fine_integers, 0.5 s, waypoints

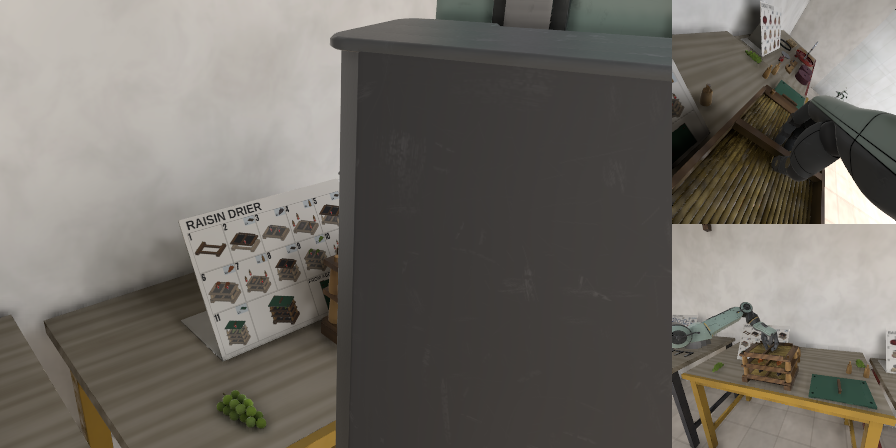R 686 394 203, 2 -1 -100, 93 -36 3, 20, tips 19 36 149, 30 75 150, 8 75 150, -13 52 69. Base. Camera -414 -35 782, 80 44 -41, 49 -87 1
68555,39435,20254,25731,17614,217,2010,1861,3577,14877,3023,7487,14982,779,7506,14982,-1329,5152,6921,0,0,0

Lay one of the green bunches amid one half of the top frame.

68621,39378,21553,25732,17613,218,3044,1961,3177,14877,3024,8058,14992,779,8069,14981,-1327,4824,7946,-11,0,5
